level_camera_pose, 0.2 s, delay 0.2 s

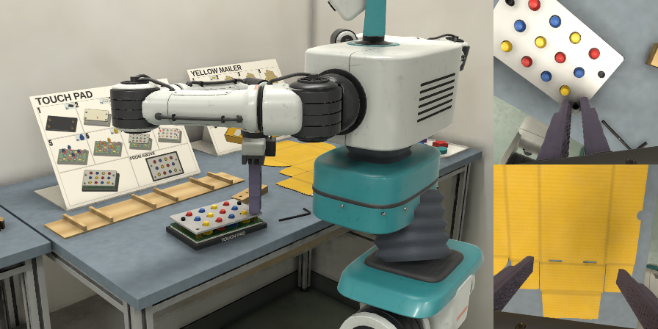R 261 404 1557, 0 100 0, 61 0 -79, 126. L 19 479 1195, 0 100 0, 10 0 99, 15. Base. Camera 1354, 0 30 95, 100 0 0
R565601639500600500561500421126 L505620549500600500510500599015 B500500500

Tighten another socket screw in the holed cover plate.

L505619549500600500441500581015
